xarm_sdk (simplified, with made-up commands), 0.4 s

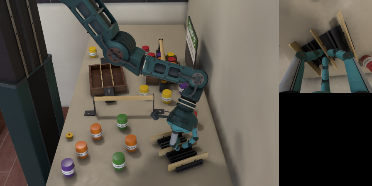R 504 -46 880, 0 0 -100, 33 94 0, 14, tips 0 -16 151, 13 7 150, -13 8 150. Base. Camera 608 -783 1632, -26 77 -59, 95 31 -1
arm.set_servo_cartesian([504.4, -45.6, 880.2, -180.0, -0.2, 160.8])
arm.set_gripper_position(79)
arm.move_thumb(0.0, -16.0, 150.7)
arm.move_index(12.6, 7.3, 150.0)
arm.move_middle(-13.0, 7.5, 149.8)
base.move(0.0, 0.0, 0.0)

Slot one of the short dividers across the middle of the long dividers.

arm.set_servo_cartesian([504.0, -46.2, 875.2, -180.0, -0.1, 160.8])
arm.set_gripper_position(125)
arm.move_thumb(0.0, -19.6, 152.8)
arm.move_index(17.0, 9.4, 152.9)
arm.move_middle(-16.5, 9.6, 152.7)
base.move(0.2, 0.0, 0.0)
